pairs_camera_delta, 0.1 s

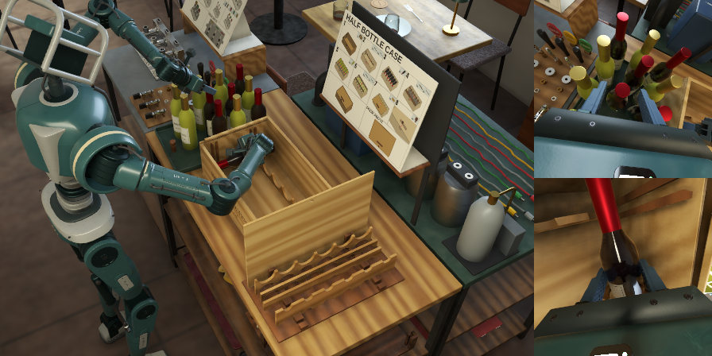R -84 -76 2030, -32 13 94, -38 -93 1, 57. L -211 -318 2035, 52 14 85, 69 52 -51, 55. Base. Camera 1483, 0 -70 -72

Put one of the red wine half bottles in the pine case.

R: position x=-1 y=+15 z=+16 rotation rx=+0.2 ry=+0.3 rz=-0.2 grip=-9 | L: position x=+1 y=+6 z=+11 | base forward=+0 left=+0 turn_left=+0.0
